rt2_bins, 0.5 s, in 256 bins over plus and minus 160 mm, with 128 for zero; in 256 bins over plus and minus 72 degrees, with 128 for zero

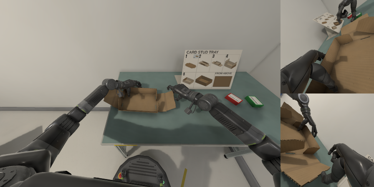R 540 -158 85, 46 28 -84, 57 63 52, 42, tips 13 8 117, 15 85 118, 6 44 74, -10 40 66, -22 39 59. L 586 106 34, 22 -27 -94, -59 73 -34, 96, tips 16 13 121, 21 -104 125, 4 -106 125, -13 -107 121, -28 -104 102. Base. Head 6 46. Camera 93 6 571, 66 8 -75, 11 -99 -1

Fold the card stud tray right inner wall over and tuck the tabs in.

0 131 185 164 118 145 116 148 130 129 128 128 128 128 128 128 128 128 128 128 128 128 128 128 128 128 128 128 128 0 128 127 129 128 127 128 128 128 128 128 128 128 128 128 128 128 128 128 128 128
